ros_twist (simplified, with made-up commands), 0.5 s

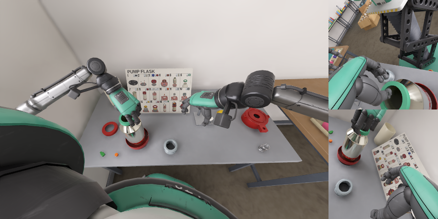R 367 0 985, 1 0 -100, 41 91 0, 70, tips 15 4 125, 23 90 126, 6 89 125, -10 40 66, -21 39 59. L 292 245 956, 4 -2 -100, 41 91 0, 21, tips 16 -29 125, 24 -65 125, 6 -65 125, -10 -39 64, -22 -39 58. Base. Head 19 48. Camera 106 26 1343, 57 22 -79, 32 -95 -2

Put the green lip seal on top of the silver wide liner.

right_twist: {linear: {x: 0.000, y: 0.000, z: 0.000}, angular: {x: 0.00, y: 0.00, z: 0.00}}
right_gripper: {position: 0.070}
right_thumb: {thumb_x: 0.000, thumb_y: 0.000, thumb_z: 0.000}
right_index: {index_x: 0.000, index_y: 0.000, index_z: 0.000}
right_middle: {middle_x: 0.000, middle_y: 0.000, middle_z: 0.000}
right_ring: {ring_x: 0.000, ring_y: 0.000, ring_z: 0.000}
right_little: {little_x: 0.000, little_y: 0.000, little_z: 0.000}
left_twist: {linear: {x: 0.006, y: 0.019, z: 0.028}, angular: {x: 0.00, y: 0.00, z: 0.00}}
left_gripper: {position: 0.032}
left_thumb: {thumb_x: -0.002, thumb_y: 0.013, thumb_z: 0.000}
left_index: {index_x: 0.000, index_y: -0.014, index_z: 0.000}
left_middle: {middle_x: 0.000, middle_y: -0.014, middle_z: 0.000}
left_ring: {ring_x: 0.000, ring_y: -0.001, ring_z: 0.002}
left_little: {little_x: 0.002, little_y: 0.001, little_z: 0.001}
cmd_vel: {linear: {x: 0.000, y: 0.000}, angular: {z: 0.000}}
head: {pan: 0.00, tilt: 0.00}
